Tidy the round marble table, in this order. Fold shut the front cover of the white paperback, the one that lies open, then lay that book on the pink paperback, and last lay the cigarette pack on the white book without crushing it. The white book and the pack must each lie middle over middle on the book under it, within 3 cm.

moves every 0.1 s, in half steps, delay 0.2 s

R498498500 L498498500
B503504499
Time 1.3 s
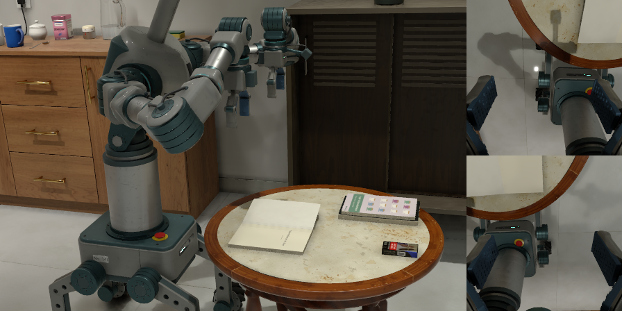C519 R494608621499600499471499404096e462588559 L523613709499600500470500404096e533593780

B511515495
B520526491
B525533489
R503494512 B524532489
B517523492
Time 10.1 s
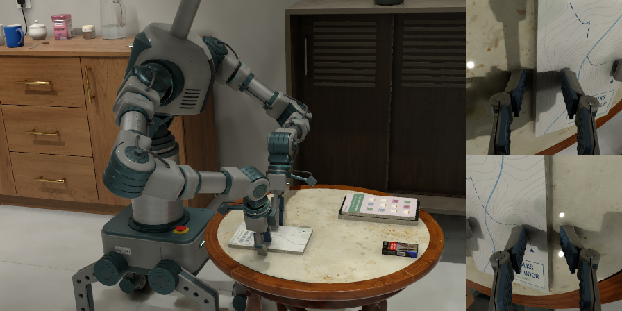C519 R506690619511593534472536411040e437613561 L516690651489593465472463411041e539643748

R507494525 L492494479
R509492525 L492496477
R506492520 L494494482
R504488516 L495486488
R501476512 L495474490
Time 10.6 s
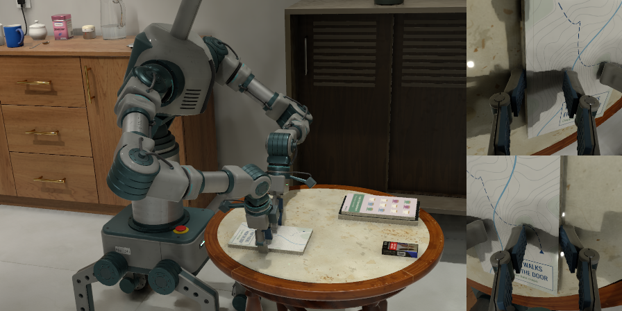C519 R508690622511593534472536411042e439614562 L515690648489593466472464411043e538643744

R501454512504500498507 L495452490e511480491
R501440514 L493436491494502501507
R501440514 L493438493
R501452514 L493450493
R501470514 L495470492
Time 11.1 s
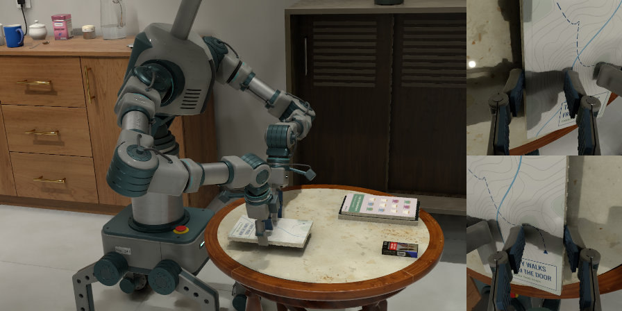C519 R508681622511594533472535411044e438610561 L515681647490594466471465411044e542638742

R501486512
hold
hold
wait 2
R527494525 L520492504
R556494539e565522512 L548492517
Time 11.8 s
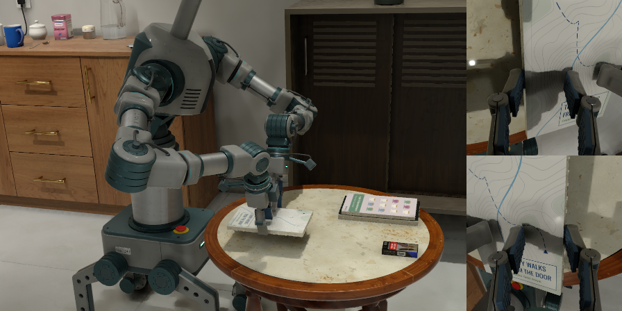C519 R508676622511594534472535411044e437609560 L516677647489593466471464411044e542637742

R577494547e588526519 L571492527
R588492552 L581492530
R594492555 L586492534
R596492557 L588492533
R596492555 L588492533e512478539
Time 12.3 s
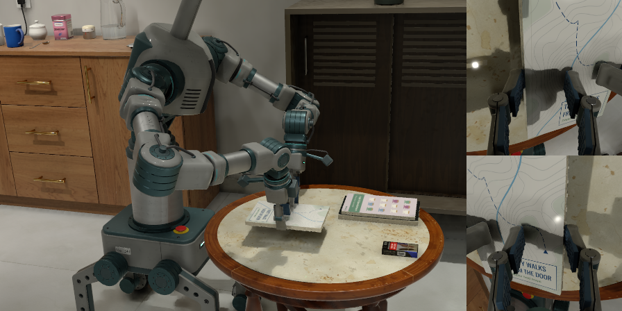C519 R525676630510594534472535411044e458615566 L533676655489593466471465411044e546633754

R594490555 L588492533
R594490555 L588492533
R594490555 L588492533
R594492557 L586492534
R594490557 L586492534
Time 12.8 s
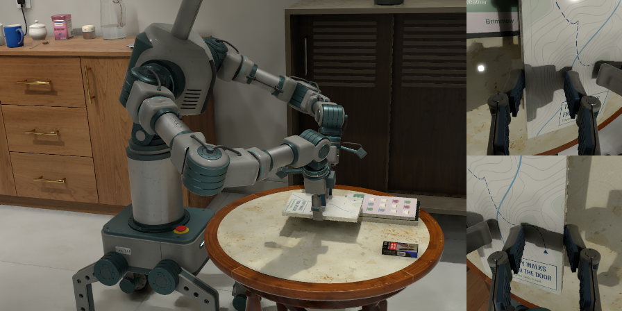C519 R550676641510594534472535411044e482619579 L558676666489593466471464411044e548628764

R594490555 L586492532
R596490555 L588492531
R594490555 L586492532
R588494554 L579494528494500501500
R567508544 L560508518
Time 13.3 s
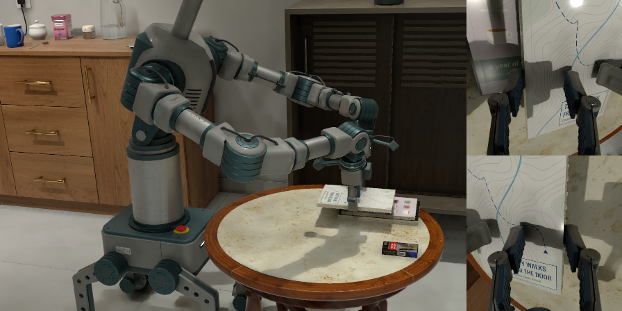C519 R576676653510594534472535411044e502618600 L584676678489594466472465411044e550624766

R546524534 L537526508496500500500e502502476
R522532522 L514534499
R508528515 L499528490
R501514512 L493514487
R499498512 L493500487496500500500
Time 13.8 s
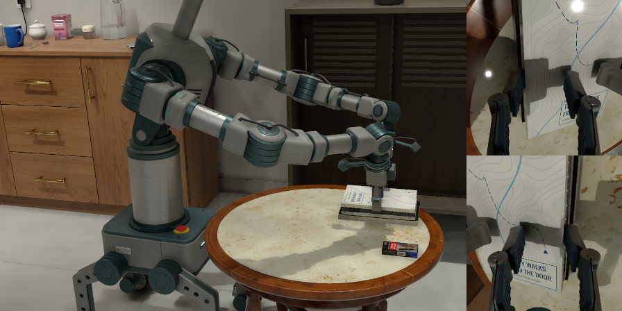C519 R589683659510594534472535411043e508619614 L597683684489593466472464411044e550624763

hold
hold
R496492498 L496490502
R490484485 L500482516
R490462477 L504460522
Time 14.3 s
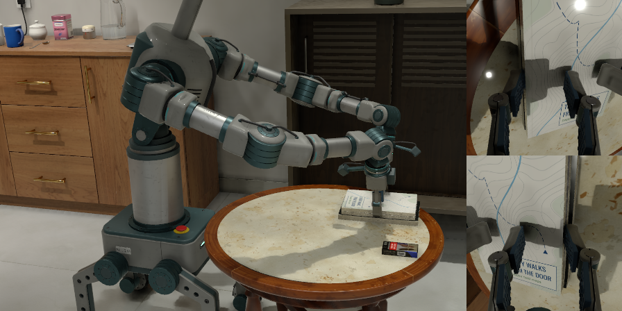C519 R589684659511594534472535411043e508620613 L597684684489593466472464411043e550624763

R489440473 L502438524
R488436459494502497500 L493426533
R488446441485502493500 L481430548
R487468427477504490500 L470442563e490478565
R486490419473504487508 L463454568e485480572
